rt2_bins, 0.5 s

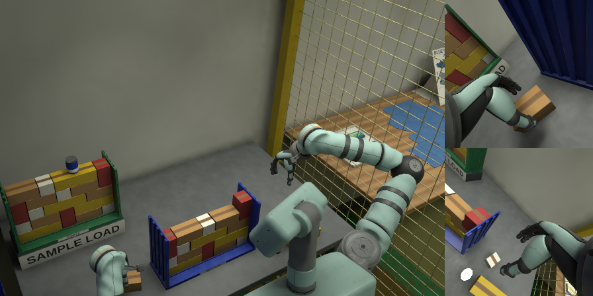R 449 -259 276, -10 7 -99, 99 3 -10, 62, tips 13 2 105, 18 77 106, 4 77 106. L 505 264 58, -5 -15 -99, -94 34 0, 61, tips 13 -3 105, 18 -76 106, 3 -77 105. Base. Camera -393 556 1188, 67 -46 -58, -53 -84 5

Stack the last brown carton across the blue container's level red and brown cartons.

0 128 128 128 128 128 128 58 128 128 128 128 128 128 128 128 128 128 128 106 128 128 128 156 128 119 128 128 138 128 128 137 128 128 128 128
